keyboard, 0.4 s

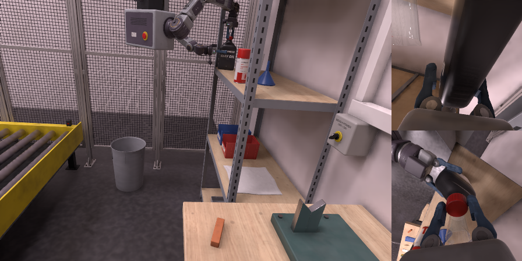R 238 14 1751, 0 100 0, 67 0 74, 38. L 216 114 1749, 100 0 -3, 3 0 100, 72. Base. Camera 1468, 3 39 92, 100 -8 0

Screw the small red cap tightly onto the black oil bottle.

R> x11 L> a31 r1 w2
